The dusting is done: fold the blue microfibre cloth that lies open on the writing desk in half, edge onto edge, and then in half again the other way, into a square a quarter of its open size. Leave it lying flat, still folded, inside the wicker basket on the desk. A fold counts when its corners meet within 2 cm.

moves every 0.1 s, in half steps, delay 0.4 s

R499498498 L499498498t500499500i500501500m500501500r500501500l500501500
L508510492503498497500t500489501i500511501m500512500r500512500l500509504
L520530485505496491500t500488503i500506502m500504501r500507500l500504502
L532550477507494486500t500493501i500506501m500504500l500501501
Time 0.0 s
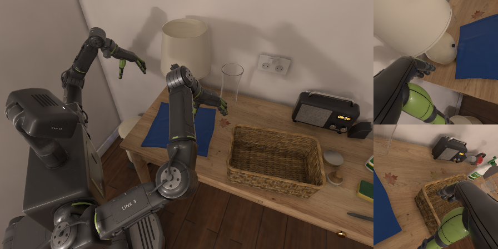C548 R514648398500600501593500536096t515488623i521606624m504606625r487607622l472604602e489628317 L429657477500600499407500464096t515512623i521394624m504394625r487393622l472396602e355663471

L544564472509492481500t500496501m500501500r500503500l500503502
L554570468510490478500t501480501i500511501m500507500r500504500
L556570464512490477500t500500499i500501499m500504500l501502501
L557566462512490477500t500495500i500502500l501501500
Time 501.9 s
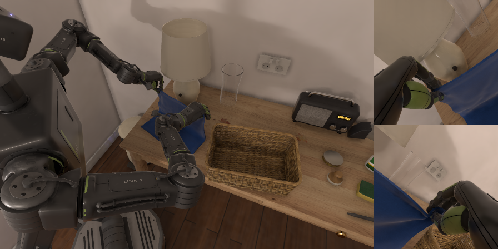C548 R511672416552578534554439558000t516550620i526557625m503557626r487550622l472553609e492629314 L462672463513597521434524429000t515460625i522448626m508448626r487453622l473451609e378604475

hold
hold
hold
hold
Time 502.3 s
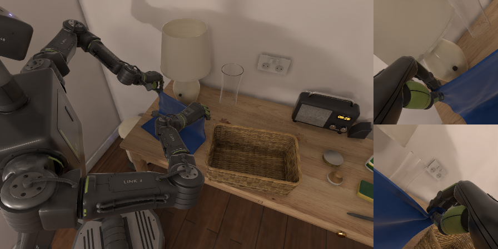C548 R511672416552578535554439558000t516550620i526557625m503557626r487550622l472553609e492629313 L462672463513597521434524429000t515460625i522448626m508448626r487453622l473451609e378604475

hold
R502498495 L496496500
R504498494 L495496502
L495498502
hold
L497498499
hold
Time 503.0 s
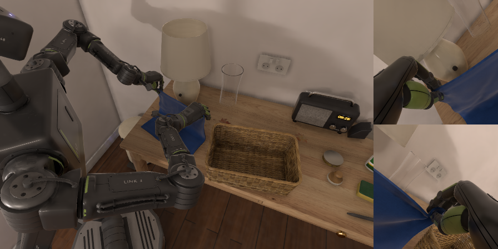C548 R512672416552578535554439558000t516550620i526557625m503557626r487550622l472553609e493629313 L461672463513597521434524429000t515460625i522448626m508448626r487453622l473451609e377604475

R500498496
hold
hold
hold
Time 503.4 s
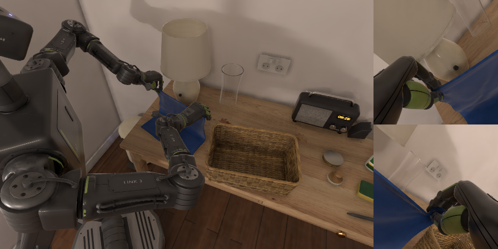C548 R512672416552578535554439558000t516550620i526557625m503557626r487550622l472553609e493629313 L461672464513597521434524429000t515460625i522448626m508448626r487453622l473451609e377604475

R501506497 L499506498
R502516499 L500516500
R503528501 L500528500501500497500
R499536498 L499536498503500497500
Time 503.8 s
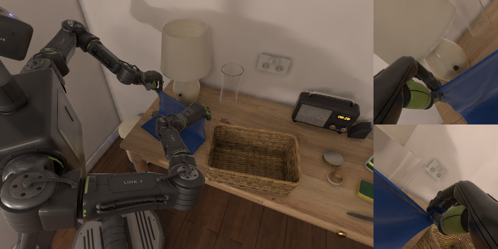C548 R512672416552578535554439558000t516550620i526557625m503557626r487550622l472553609e493629313 L461672464513597521434524429000t515460625i522448626m508448626r487453622l473451609e377604475

R491538491502500499500e492522501 L491538491
R485536480e493520494 L484534483
R480532474503500497500e493524488 L478532475
R477530473e492524486 L477530473
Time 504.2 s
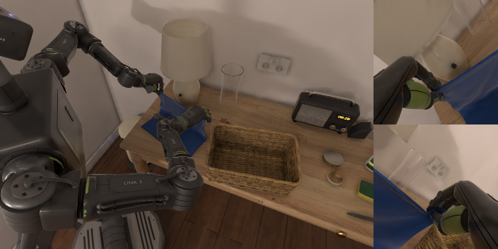C548 R512678416552578535554439558000t516550620i526557625m503557626r487550622l472553609e491633313 L461678464514597522434526429000t515460625i522448626m508448626r487453622l473451609e379606475

R474532472e492524486 L475530474502498499500
R477528473502500499500e492522486 L473528475e505524498
R477530473e492522486 L475530474502500499500e505526498
R477530473501500497500e491522489 L475530474504500498500e512522497
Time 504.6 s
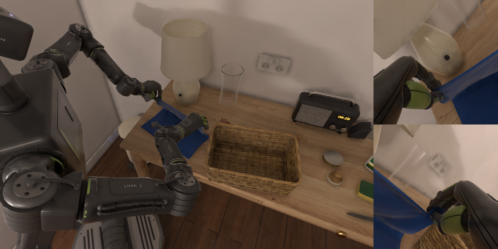C548 R508686412553577536553437557000t516550620i526557625m503557626r487550622l472553609e489638311 L458686460514596522434526430000t515460625i522448626m508448626r487453622l473451609e382609475

R477532473e491522489 L475530474503500497500e516522497
R480532474e491520489 L478532475503500497500
R480534474e489522490 L479534477504500498500e510532493
R481532478e488520492 L480534478504500498500e505538491
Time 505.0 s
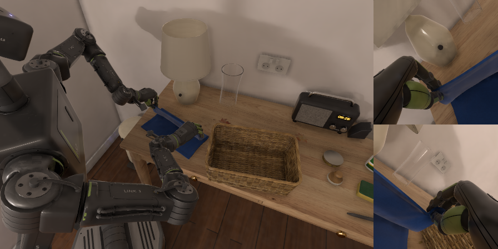C548 R503693407553576537552436556000t516550620i526557625m503557626r487550622l472553609e488643308 L453693454515596524435528429000t515460625i522448626m508448626r487453622l473451609e384615475

R480534478e488520492 L478532479505500496500
R482530479e489518494 L480528480
R486524482e490514493 L484524483504500498500
R488520483e493512494 L486520484504500498500
